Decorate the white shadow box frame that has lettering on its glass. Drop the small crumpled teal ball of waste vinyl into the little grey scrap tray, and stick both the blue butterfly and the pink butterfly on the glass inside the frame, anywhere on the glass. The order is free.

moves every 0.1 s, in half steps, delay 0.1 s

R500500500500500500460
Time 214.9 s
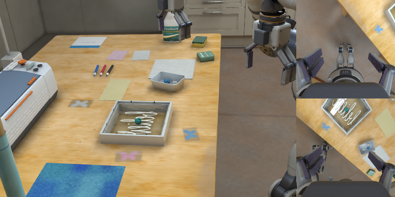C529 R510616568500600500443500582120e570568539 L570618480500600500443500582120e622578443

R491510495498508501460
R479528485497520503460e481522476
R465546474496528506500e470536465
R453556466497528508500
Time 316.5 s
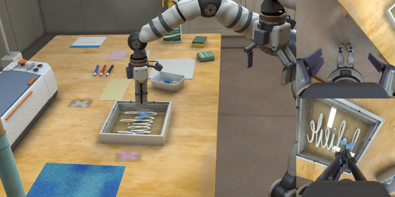C529 R477673557497600495476504597000e540588557 L570617481500600500443500582120e622578443

R494470446490462507540
R495472443490464507500
R495474443490464507500
R497476442490462507500
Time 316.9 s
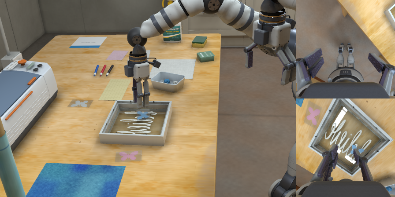C529 R476667545495599488451508587046e542585557 L570618481500600500443500582120e622578443

R497478441490462507500
R498480438490462507500
R499482435490464507500
R499484435490464507500
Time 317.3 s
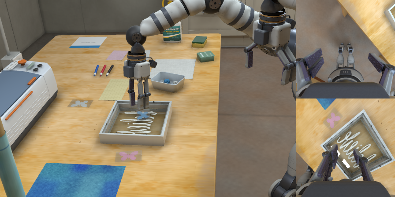C529 R476663533494598480429510570046e542585557 L570618480500600500443500582120e622578443

R498484434490462507500
R499486435490462507500
R497488436491462508500
R495490437489464509500
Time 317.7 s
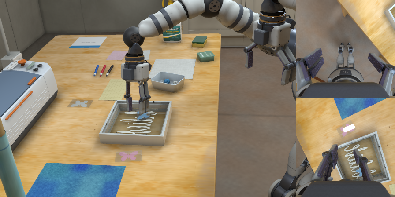C529 R475660520496596473413510548046e540587555 L570618480500600500443500582120e622578443

R495490437488464507500
R494490440490464507500
R496492445490462507500
R496496450490462507500
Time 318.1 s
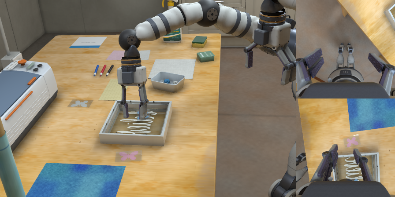C529 R474657507499594466403508523046e538593551 L570617481500600500443500582120e622578443

R496500460490464507500
R496504469490466507500
R497504482493478505500
R499502494496492502500
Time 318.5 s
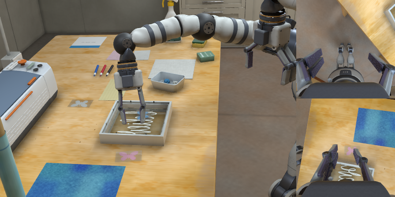C529 R474657499505592460400504498046e534604547 L570618480500600500443500582120e622578443

hold
R500500500
hold
hold
